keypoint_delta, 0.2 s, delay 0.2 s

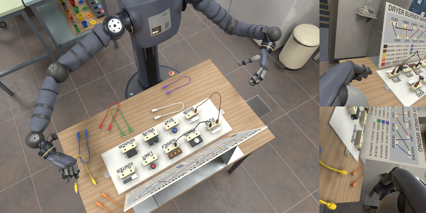R -417 1033 197, 12 63 -77, 99 -15 3, 10, tips 15 29 124, 15 64 125, 6 44 74, -10 40 66, -21 39 59. L 380 991 690, -76 59 -27, -27 9 96, 96, tips 15 12 123, 21 -106 124, 4 -106 125, -13 -107 122, -28 -104 102. Camera 1131, -4 89 46, 100 4 0

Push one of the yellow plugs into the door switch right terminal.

R490547488493503502501498498t500500500i499501500m500500499r500500500l500500500 L500500500
